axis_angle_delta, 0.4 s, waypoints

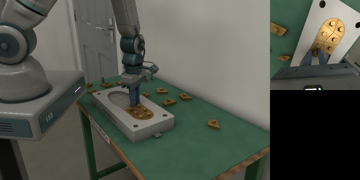R 372 196 836, 0 0 -100, -32 -95 0, 21. Base. Camera 531 -580 1231, -18 90 -40, 98 18 -4

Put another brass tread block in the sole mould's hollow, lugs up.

position: 0.0 0.0 0.4; rotation: -0.12 -0.21 0.97 0.5; gripper: 2.7
base: 0.0 0.0 0.0
